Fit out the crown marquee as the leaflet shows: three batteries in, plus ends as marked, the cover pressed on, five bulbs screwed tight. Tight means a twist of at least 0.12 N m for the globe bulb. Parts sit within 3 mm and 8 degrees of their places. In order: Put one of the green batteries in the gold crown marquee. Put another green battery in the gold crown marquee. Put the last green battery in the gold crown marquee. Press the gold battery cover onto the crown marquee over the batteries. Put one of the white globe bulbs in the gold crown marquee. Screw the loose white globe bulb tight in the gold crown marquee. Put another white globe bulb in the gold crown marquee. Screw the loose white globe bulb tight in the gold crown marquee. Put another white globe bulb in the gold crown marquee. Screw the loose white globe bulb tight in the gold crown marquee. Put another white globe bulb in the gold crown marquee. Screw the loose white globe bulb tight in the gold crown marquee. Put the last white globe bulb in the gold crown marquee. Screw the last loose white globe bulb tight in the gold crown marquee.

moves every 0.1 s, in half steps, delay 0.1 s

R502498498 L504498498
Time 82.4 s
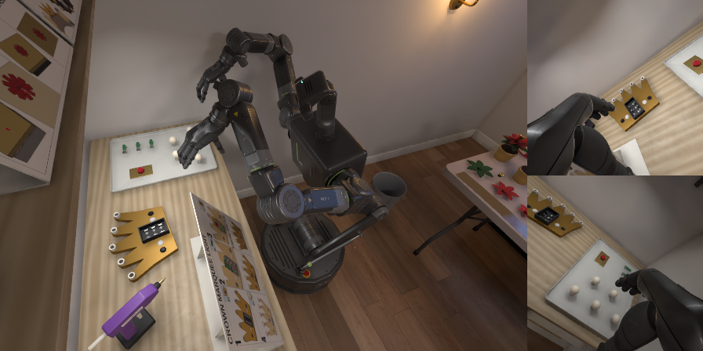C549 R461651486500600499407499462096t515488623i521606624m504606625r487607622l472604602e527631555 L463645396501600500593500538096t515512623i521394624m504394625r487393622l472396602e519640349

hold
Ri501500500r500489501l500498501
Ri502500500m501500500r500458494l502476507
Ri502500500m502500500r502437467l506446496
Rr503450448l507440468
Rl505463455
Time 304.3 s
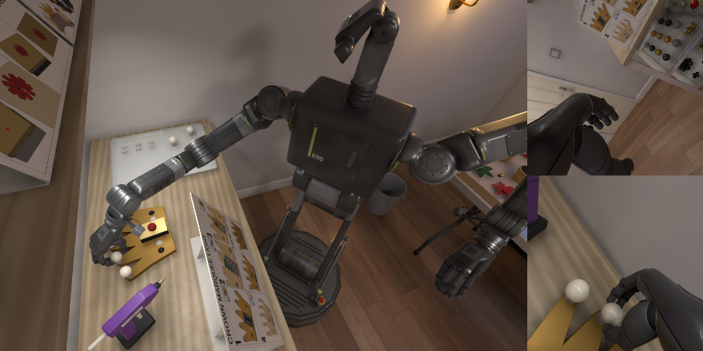C549 R392710343500600499425499434027t513525624i524567626m506568625r490541557l478541551e455670423 L642684316504589455594511531060t515491624i521416625m504416625r488415622l473416611e680572367

R499498498500540500500
R499498498500538500500i498489497m500491497r500502499
R499498498500534500500
R501498497502526499500
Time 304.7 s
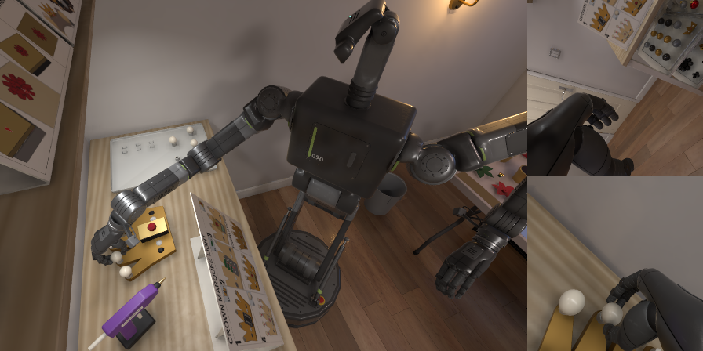C549 R392710343499600499410499457027t511525624i524566626m506568625r490543556l478542551e458672419 L642685316504589455594511531060t515491624i521416625m504416625r488415622l473416611e680572367

R499500498500494500500t509518495
hold
hold
hold
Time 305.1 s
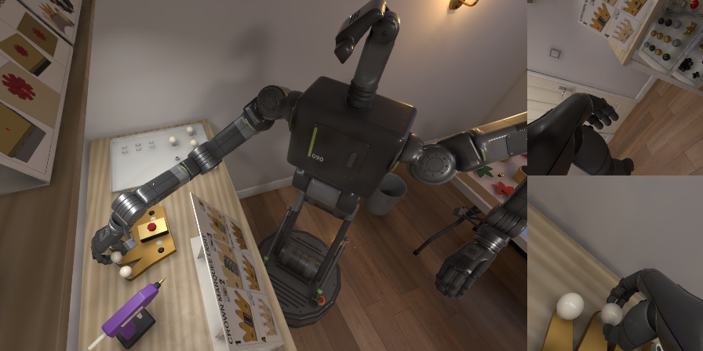C549 R392710343499600499410499457027t513525624i524566626m506567625r490543556l478542551e458672419 L642684316504589455594511531060t515491624i521416625m504416625r488415622l473416611e680572367

Rt509519495
hold
Re483484512
Re468468522
R499498498e465458526
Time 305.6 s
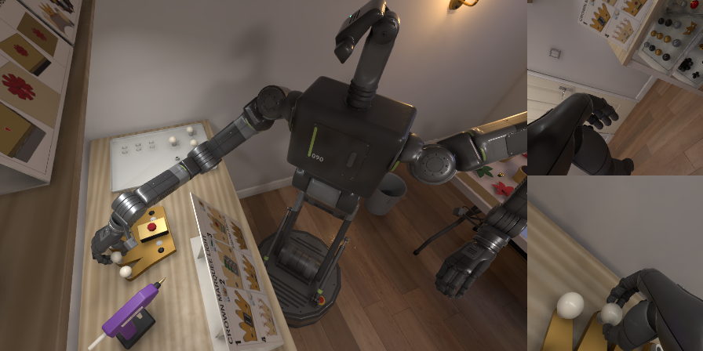C549 R392710343499600499410499457027t513525624i524566626m506567625r490543556l478542551e454669422 L642685316504589455594511531060t515491624i521416625m504416625r488415622l473416611e680572367

Re465456521
Re466454519
Re469454515
Rt510519495m500493498e472456510
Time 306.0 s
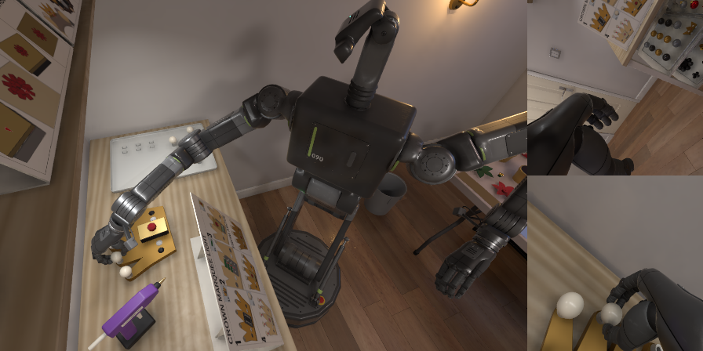C549 R392710343499600499410499457027t513525624i524566626m506567625r490543556l478542551e448660426 L642685316504589455594511531060t515491624i521416625m504416625r488415622l473416611e681572367

Re473456508
Re476456504
Re477456502
Re480458499
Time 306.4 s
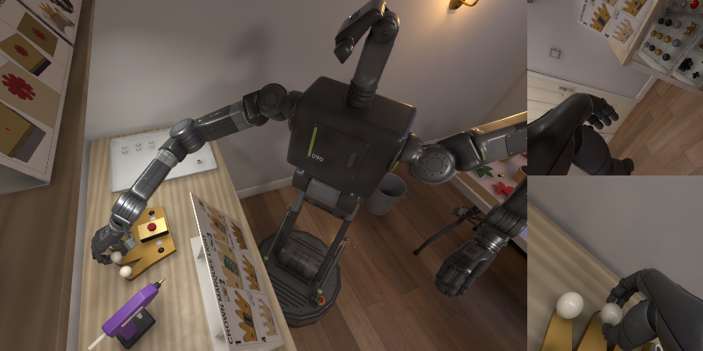C549 R392710343499600499410499457027t514525624i524566626m506567625r490543556l478542551e443650428 L642684316504589455594511531060t515491624i521416625m504416625r488415622l473416611e680572367

R501498497e482460498
Re483458495
Re485460493
Re487460492
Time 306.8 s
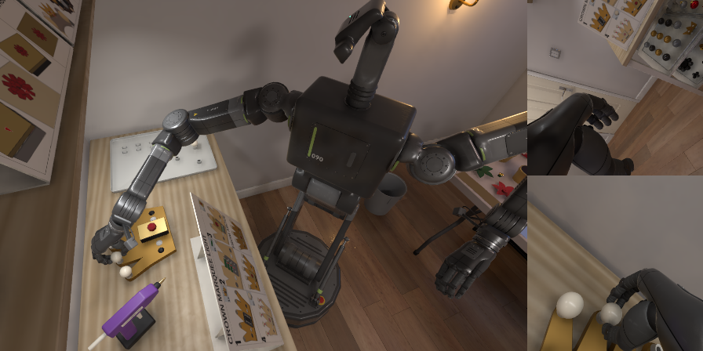C549 R392710343499600499410499457027t514525624i524566626m506567625r490543556l478542551e439642427 L642684316504589455594511531060t515491624i521416625m504416625r488415622l473416611e680572367

Re490466491
Re490462489
Re491466488
hold
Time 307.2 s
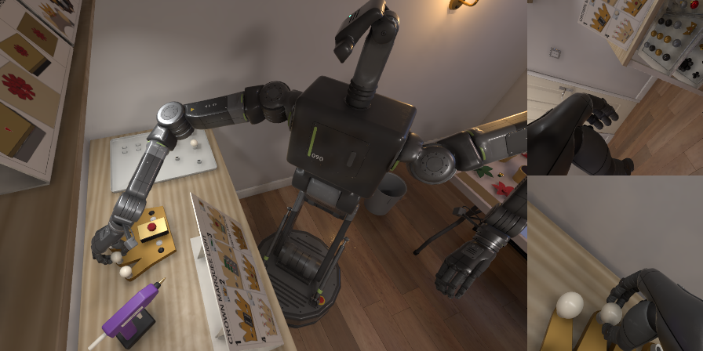C549 R392710343499600499410499457027t514525624i524566626m506567625r490543556l478542551e437634425 L642685316504589455594511531060t515491624i521416625m504416625r488415622l473416611e681572367

hold
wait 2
Rt505510498i499494499m500496499
R499494498t499500500i500499500m500499500
R499478498t500499500i500501500m500501500
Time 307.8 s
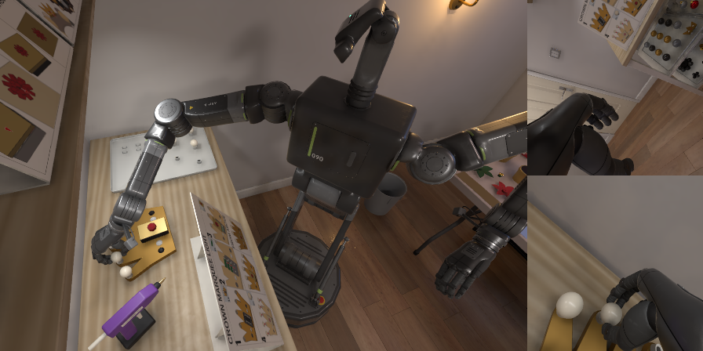C549 R392710343499600499410499457028t514524624i524567626m506567625r490543556l478542551e437634425 L642684316504589455594511531060t515491624i521416625m504416625r488415622l473416611e681572367

R499458504500502500500t500499500i500501500m500502500
R506442530500504500500t501498500i500502500m500502500
R512436562502508499500t501494500i500508500m500506500r500499502l500499501
R518446589502518499500t501493500i499510500m500508500r500498506l500498505e502460582
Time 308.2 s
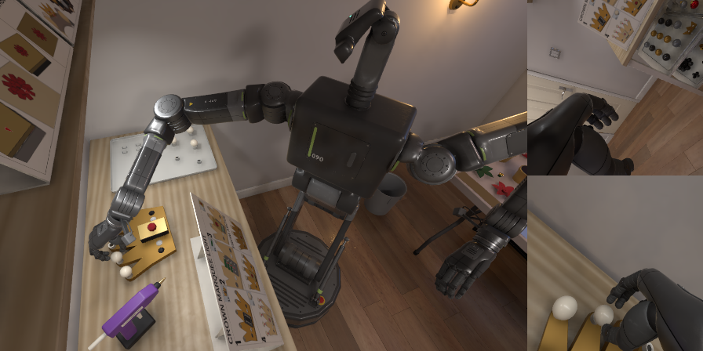C549 R393699349499600499408499460035t514521624i524570626m506571626r490543556l478541551e436629433 L642685316504589455594511531060t515491624i521416625m504416625r488415622l473416611e681572367

R524464606500528500500r500499504l500499504
R529482615500536500500i500503499r500497504l501499506
R533496620501540497500r500498504
R534504617501544497500l501499504
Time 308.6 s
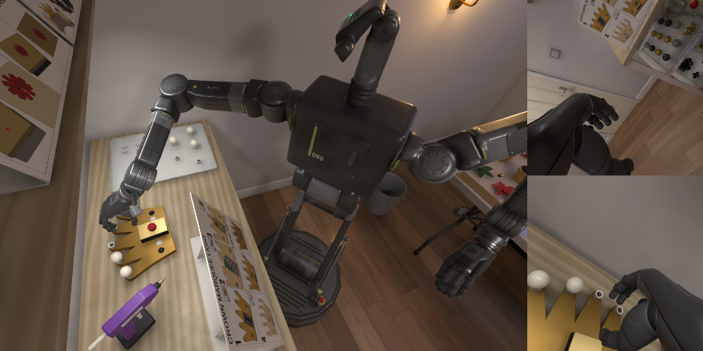C549 R399694369498600498402498478046t515516624i524577625m506577626r490540562l478540557e440622452 L642684316504589455594511531060t515491624i521416625m504416625r488415622l473416611e681572367

R536508617504550499500l500500502
R533512616504554499500r500500502l500500501
R527512616502554499500
R528512618502556499500r500501501
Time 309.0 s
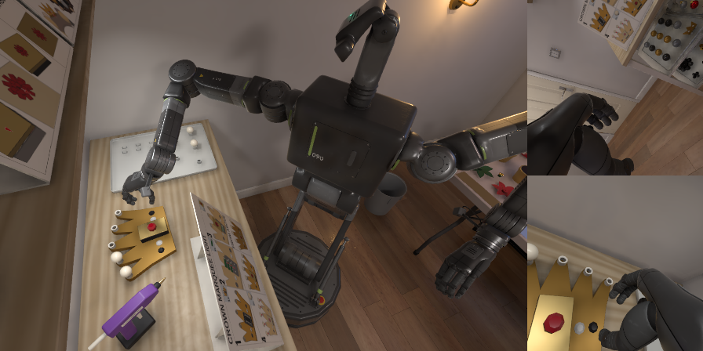C549 R406696394499600499401499514046t515516624i524577625m506577626r490539565l479539559e445618464 L642684316504589455594511531060t515491624i521416625m504416625r488415622l473416611e681572367

R530510619501558497500e527478552
R532510618501558497500e529482551
R532510618502558499500
R529508615502558499500
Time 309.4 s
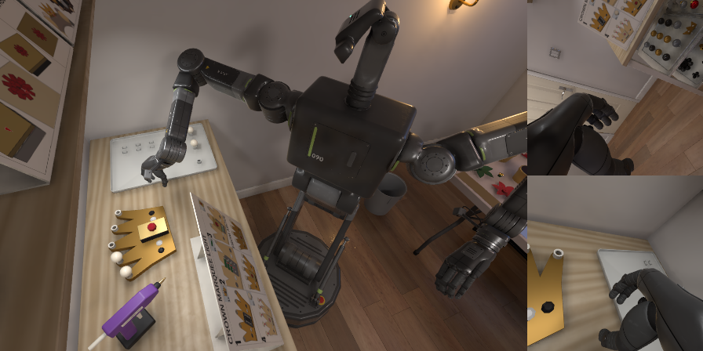C549 R414698421498600499417499556047t515516624i524577625m506577626r490540566l479539559e451613475 L642684316504589455594511531060t515491624i521416625m504416625r488415622l473416611e680572367

R526512614502556499500
R526510612502552499500
R527508616501550497500
R528508618501546497500
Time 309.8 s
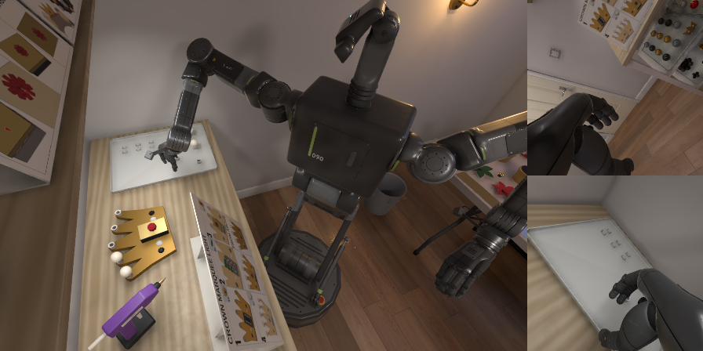C549 R420700446499600500445499583047t515516624i524577625m506577626r490540566l479539559e459607483 L642684316504589455594511531060t515491624i521416625m504416625r488415622l473416611e681572367

R530508619502544499500e549472542
R530508617502538499500e554474542
R527508616500532500500
R526510607500520500500
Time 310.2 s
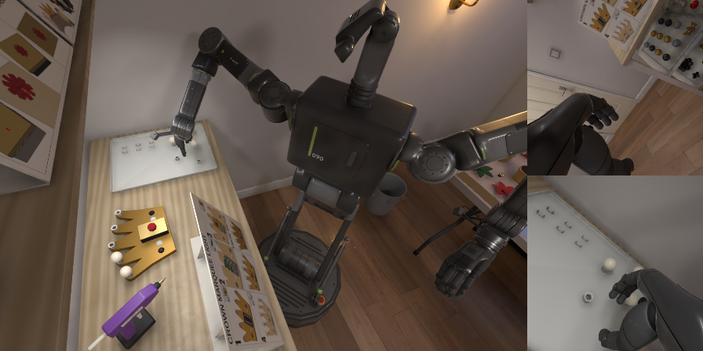C549 R427702471499600500470500595047t515516624i524577625m506577626r490540566l479539559e469601491 L642684316504589455594511531060t515491624i521416625m504416625r488415622l473416611e681572367

R523510594502510499500
R519506570502504499500
R513500548
R508498523
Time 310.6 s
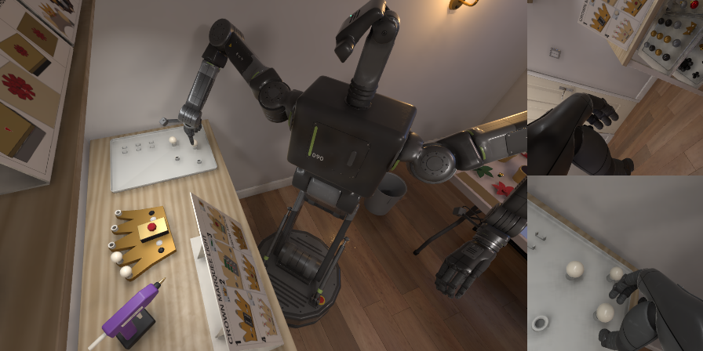C549 R431704487500600501475499597047t515516624i524577625m506577626r490540566l479539559e476597494 L642684316504589455594511531060t515491624i521416625m504416625r488415622l473416611e681572367

hold
hold
R499498498
hold
hold
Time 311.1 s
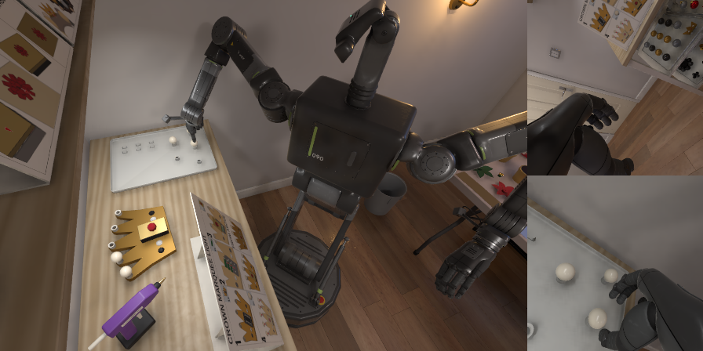C549 R431704488500600501475499597047t515516624i524577625m506577626r490540566l479539559e477596494 L642684316504589455594511531060t515491624i521416625m504416625r488415622l473416611e681572367

hold
R501496497
hold
R501496497
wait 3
R499512496
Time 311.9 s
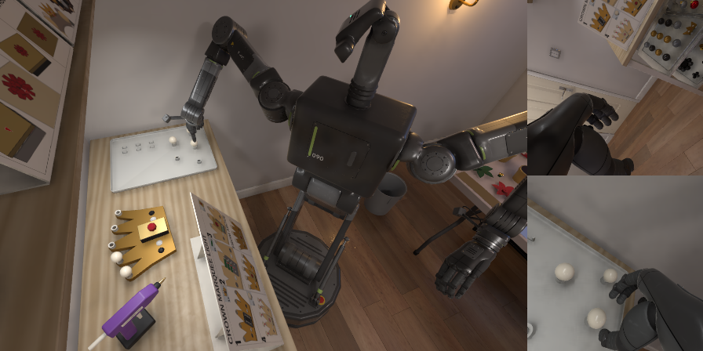C549 R432704488500600501475499597047t515516624i524577625m506577626r490540566l479539559e477596494 L642684316504589455594511531060t515491624i521416625m504416625r488415622l473416611e681572367

R496526495
R496536495
R499536496
R501528497
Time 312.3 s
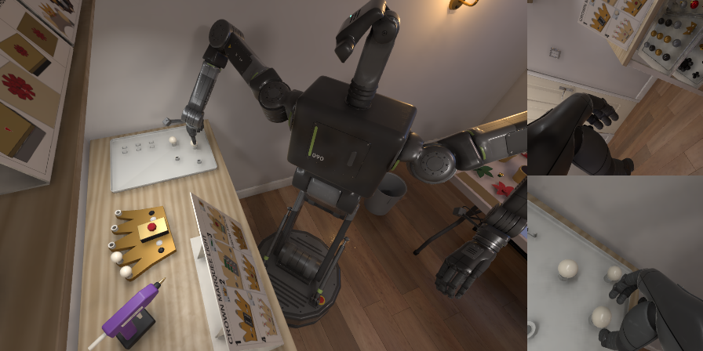C549 R431710487500600501475499597047t515516624i524577625m506577626r490540566l479539559e472600492 L642684316504589455594511531060t515491624i521416625m504416625r488415622l473416611e681572367

R501518497
R501508497e501508502
R501502497
hold
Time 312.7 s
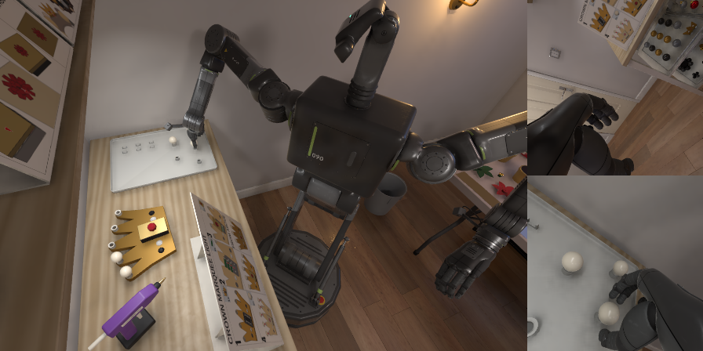C549 R431713487500600501475499597047t515516624i524577625m506577626r490540566l479539559e471602492 L642684316504589455594511531060t515491624i521416625m504416625r488415622l473416611e680572367

hold
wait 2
R496498495
R495498493
hold
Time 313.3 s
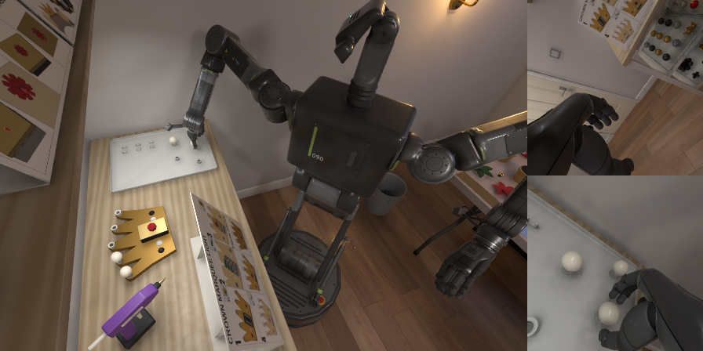C549 R431713487500600501475499597047t515516624i524577625m506577626r490540566l479539559e471602491 L642684316504589455594511531060t515491624i521416625m504416625r488415622l473416611e680572367

hold
R499498498
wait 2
Rt500505500i500496500m500495500
hold
Rt500505500i500496500m500495500
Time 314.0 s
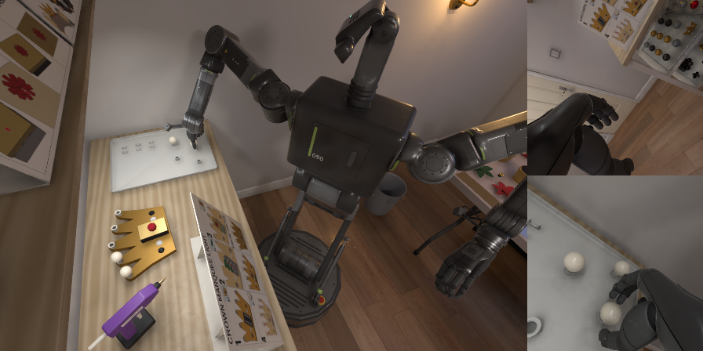C549 R431713487500600501475499597042t515518624i524575625m506575626r490540566l479539559e470602491 L642684316504589455594511531060t515491624i521416625m504416625r488415622l473416611e680572367

Rt500504500i500496500m500495500
Rt500504500i500496500m500495500
Rt500504500i500496500m500494500
Rt500504500i500496500m500494500
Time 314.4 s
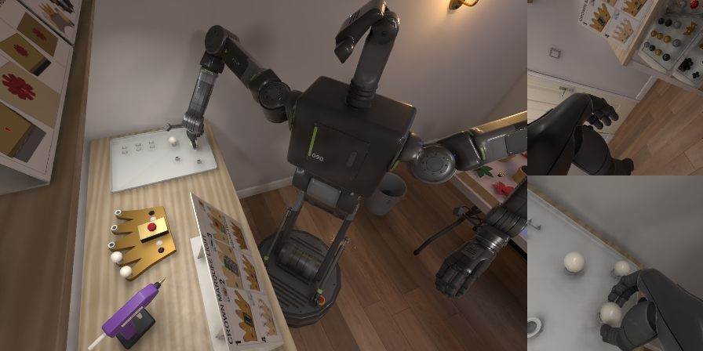C549 R431713487500600501475499597032t515523624i524570625m506569626r490540566l479539559e470602491 L642684316504589455594511531060t515491624i521416625m504416625r488415622l473416611e680572367

Rt500499500i500496501m500500499
Ri500499500
Rt500508498i499499499m500495498
Rt501516497i499496499m500492498r500500497l500500497
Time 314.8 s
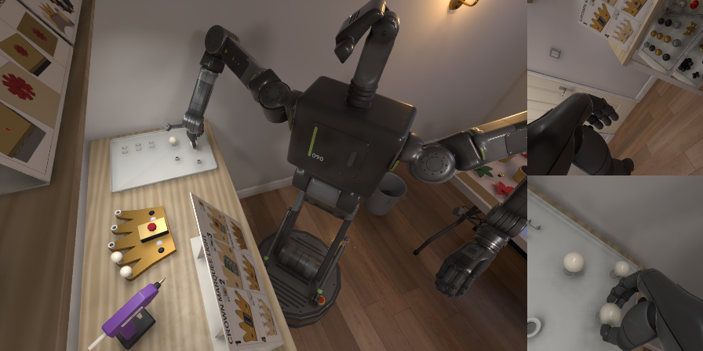C549 R431713487500600501475499597031t515522625i524568626m506568625r490540566l479539559e470602491 L642684316504589455594511531060t515491624i521416625m504416625r488415622l473416611e680572367

Ri499496499l501500497
Rt501513497i499495499m500492498r500500497
R499494498t500512497r500500497l501501498
R499478498l501500498
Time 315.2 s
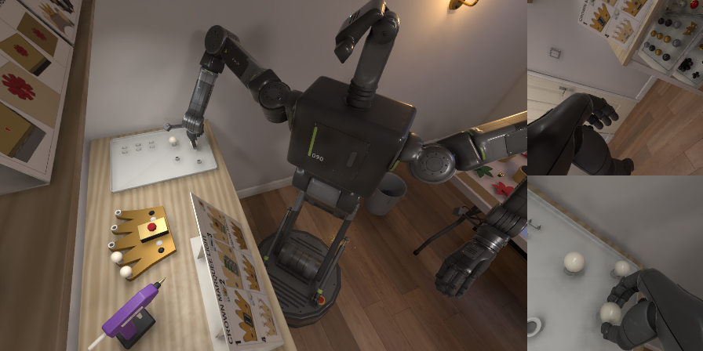C549 R431713487500600501475499597028t515525624i524568625m507567626r490540562l479539556e471602491 L642684316504589455594511531060t515491624i521416625m504416625r488415622l473416611e680572367

R498458494500498500500r500500497l500500498
R492436471500494500500r500500497l500500498
R482426445500486500500
R472432417500470500500m499491497r500501498l500501498
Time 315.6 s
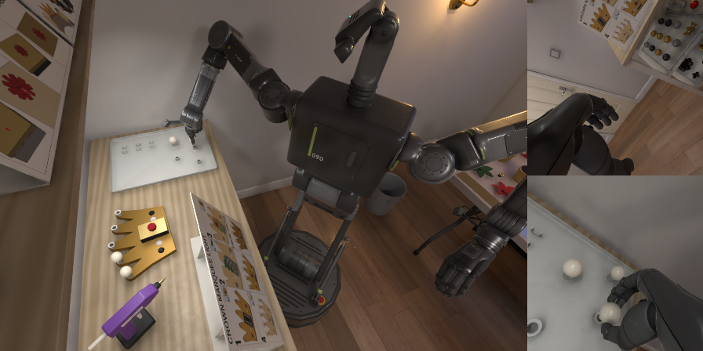C549 R429702481499600501470499595028t515525624i524568625m507567626r490540559l479540553e475597493 L642684316504589455594511531060t515491624i521416625m504416625r488415622l473416611e680572367

R463448398500452500500t501515496i499494498
R462468388500440500500t501516496i499493498m499490496r499501498e485506493
R462480384500432500500t501517496m500490496r499501499l500501499
R465486387500430500500
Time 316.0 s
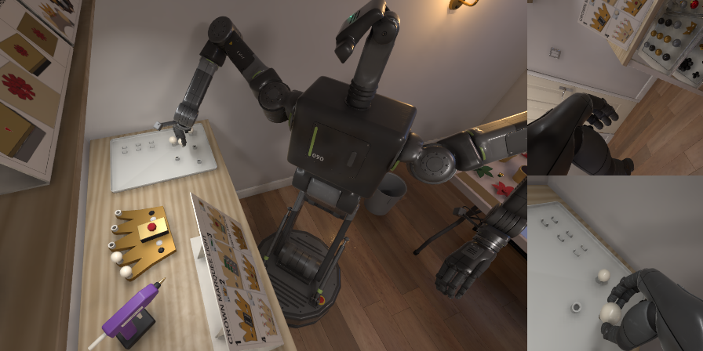C549 R422694463500600501440499580027t515525624i523568625m506567625r490541557l479541552e472598491 L642684316504589455594511531060t515491624i521416625m504416625r488415622l473416611e681572367

R467488393500428500500r500501499l500501499
R465490398498428501500
R466492406498430501500
R465494410500430500500
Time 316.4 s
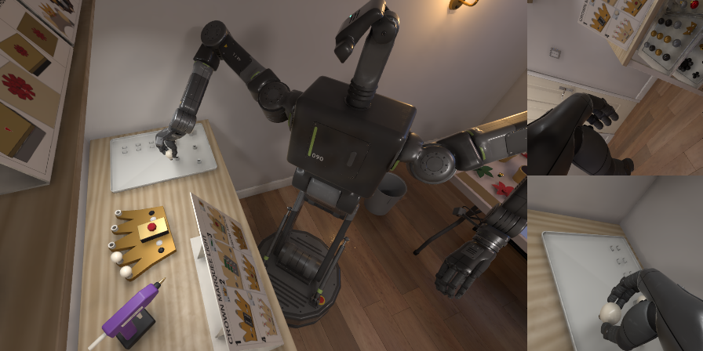C549 R414692441500600500408500540027t515525624i523568625m506566625r490542556l478542551e466599487 L642684316504589455594511531060t515491624i521416625m504416625r488415622l473416611e681572367

R464492413500428500500
R466492412498428501500
R468492412498428501500
R469490409498430501500
